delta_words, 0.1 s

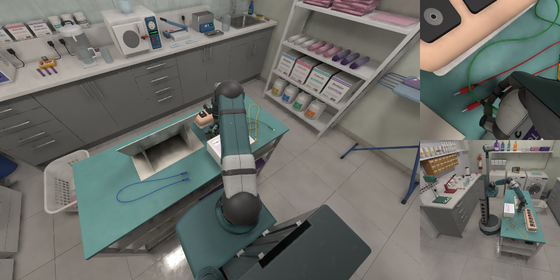R 13 779 627, -45 70 -56, 63 69 35, 0, tips 18 35 106, 19 56 108, 7 45 62. Base. Head -31 53. Camera 812, 0 80 60, 100 0 0

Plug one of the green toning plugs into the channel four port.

R left 17 down 3 near 15 tipaway 3 cw 1 tipright 1 close 1t500505497i501496498m500500500 B500500500
